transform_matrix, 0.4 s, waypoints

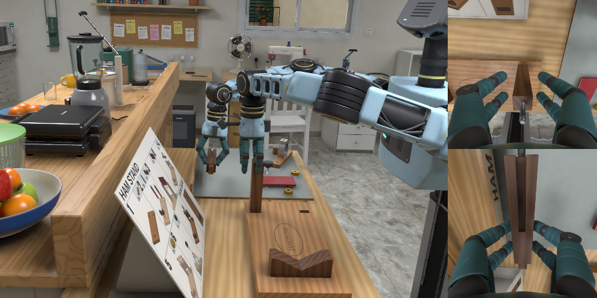R 601 -257 93, 8 9 -99, -100 -2 -9, 23, tips 19 -19 130, 19 20 131, -19 20 130, -19 -19 130. L 489 -21 170, -2 0 -100, 4 -100 0, 45, tips 19 31 131, 19 -31 131, -19 -31 131, -19 31 131. Base. Camera 563 1056 573, 0 -95 -32, -100 -1 3
right matrix: 0.022 -0.996 0.083 0.601 -0.996 -0.015 0.088 -0.257 -0.087 -0.085 -0.993 0.093; gripper: 0.023; thumb: 0.019 -0.019 0.130; index: 0.019 0.020 0.131; middle: -0.019 0.020 0.130; ring: -0.019 -0.019 0.130
left matrix: 0.999 0.040 -0.018 0.489 0.040 -0.999 0.004 -0.021 -0.017 -0.005 -1.000 0.170; gripper: 0.045; thumb: 0.019 0.031 0.131; index: 0.019 -0.031 0.131; middle: -0.019 -0.031 0.131; ring: -0.019 0.031 0.131
base: 0.000 0.000 0.000

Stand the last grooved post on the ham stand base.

right matrix: 0.023 -0.996 0.082 0.601 -0.996 -0.015 0.088 -0.257 -0.087 -0.083 -0.993 0.093; gripper: 0.008; thumb: 0.019 0.002 0.121; index: 0.019 -0.014 0.111; middle: -0.019 -0.013 0.112; ring: -0.019 0.013 0.112
left matrix: 0.985 0.170 -0.009 0.489 0.170 -0.985 0.005 -0.017 -0.008 -0.007 -1.000 0.240; ring: -0.019 0.032 0.131
